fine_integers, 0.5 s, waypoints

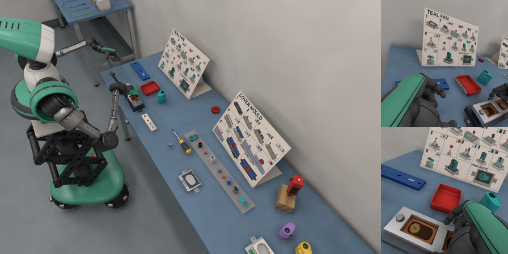R 458 12 53, -1 39 -92, 100 2 0, 36, tips 14 9 124, 15 76 125, 6 45 63, -10 43 55, -22 42 51. L 462 264 123, -6 -81 -58, -100 8 0, 29, tips 15 -16 124, 15 -78 125, 6 -43 74, -10 -41 66, -22 -39 59. Base. Camera 127 -1240 1237, 34 54 -77, 86 -52 1
45848,1227,5289,-19790,-20153,-4010,3648,1449,874,12446,1451,7583,12517,640,4461,6261,-986,4327,5544,-2166,4152,5111,46173,26404,12325,15705,-17001,8124,2944,1516,-1594,12416,1521,-7753,12540,639,-4323,7412,-986,-4055,6578,-2155,-3891,5937,0,0,0

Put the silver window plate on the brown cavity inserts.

45874,1262,4113,-19787,-20155,-4007,2147,1602,3085,12182,1723,5434,12035,639,4485,6344,-1000,4359,5522,-2130,4159,5187,46163,26401,12331,15705,-17002,8127,2939,1520,-1584,12417,1523,-7755,12538,637,-4323,7421,-986,-4054,6590,-2076,-3882,5863,5,-5,9
